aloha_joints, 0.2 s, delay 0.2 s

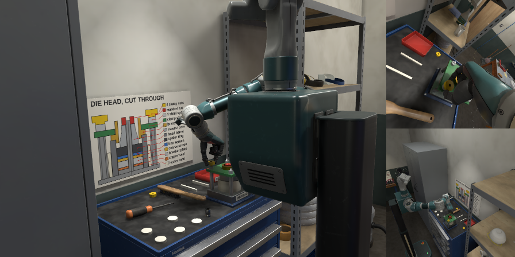R joints 109 46 -122 103 79 -101 146, 513 -282 157, -1 1 -100, -6 -100 -1, 16, tips 16 26 124, 15 70 126, 7 45 63, -10 43 56, -22 42 51. Torso joints 848. Base. Camera -296 634 496, 69 -70 -16, -72 -70 -4
[1.903, 0.807, -2.121, 1.792, 1.384, -1.764, 2.554, 0.16, 0.016, 0.026, 0.124, 0.015, 0.070, 0.126, 0.007, 0.045, 0.063, -0.010, 0.043, 0.056, -0.022, 0.042, 0.051, 0.848, 0.000, 0.000, 0.000]

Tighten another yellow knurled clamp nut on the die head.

[1.974, 1.065, -2.165, 2.072, 0.983, -1.415, 1.862, 0.25, 0.015, 0.021, 0.125, 0.015, 0.074, 0.126, 0.006, 0.044, 0.071, -0.010, 0.041, 0.065, -0.021, 0.040, 0.058, 0.847, 0.000, 0.000, 0.000]
